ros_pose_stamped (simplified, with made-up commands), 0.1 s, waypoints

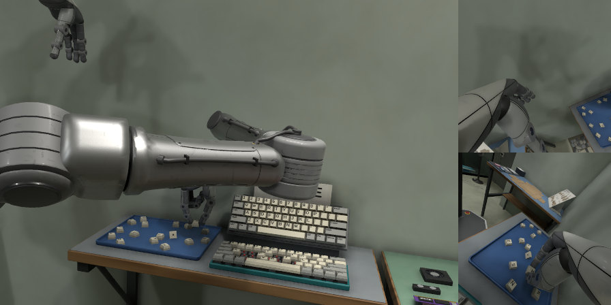R 612 -380 56, 0 0 -100, 8 100 0, 4, tips 16 36 134, 17 65 136, 7 47 76, -11 44 68. L 583 -67 442, 0 0 -100, -100 0 0, 104, tips 9 10 133, 25 -112 135, 6 -113 135, -11 -113 131. Base. Camera -398 -496 407, 98 4 -17, 5 -100 6
right_pose: {position: {x: 0.6118, y: -0.3804, z: 0.0564}, orientation: {x: 0.040, y: 0.999, z: 0.000, w: 0.001}}
right_gripper: {position: 0.0037}
right_thumb: {thumb_x: 0.0162, thumb_y: 0.0362, thumb_z: 0.1343}
right_index: {index_x: 0.0168, index_y: 0.0649, index_z: 0.1355}
right_middle: {middle_x: 0.0071, middle_y: 0.0474, middle_z: 0.0761}
right_ring: {ring_x: -0.0107, ring_y: 0.0437, ring_z: 0.0677}
left_pose: {position: {x: 0.5832, y: -0.0673, z: 0.4417}, orientation: {x: -0.707, y: 0.707, z: 0.001, w: 0.000}}
left_gripper: {position: 0.1037}
left_thumb: {thumb_x: 0.0088, thumb_y: 0.0099, thumb_z: 0.1331}
left_index: {index_x: 0.0249, index_y: -0.1125, index_z: 0.1348}
left_middle: {middle_x: 0.0065, middle_y: -0.1126, middle_z: 0.1353}
left_ring: {ring_x: -0.0114, ring_y: -0.1132, ring_z: 0.1313}
base: {forward: 0.0000, left: 0.0000, turn_left: 0.000}

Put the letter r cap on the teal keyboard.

right_pose: {position: {x: 0.5731, y: -0.4251, z: 0.0677}, orientation: {x: -0.160, y: 0.987, z: 0.000, w: 0.001}}
right_gripper: {position: 0.0005}
right_thumb: {thumb_x: 0.0161, thumb_y: 0.0382, thumb_z: 0.1335}
right_index: {index_x: 0.0165, index_y: 0.0635, index_z: 0.1347}
right_middle: {middle_x: 0.0070, middle_y: 0.0474, middle_z: 0.0760}
right_ring: {ring_x: -0.0107, ring_y: 0.0437, ring_z: 0.0676}
left_pose: {position: {x: 0.5841, y: -0.0678, z: 0.4413}, orientation: {x: -0.707, y: 0.707, z: 0.001, w: 0.000}}
base: {forward: -0.0004, left: 0.0003, turn_left: 0.000}
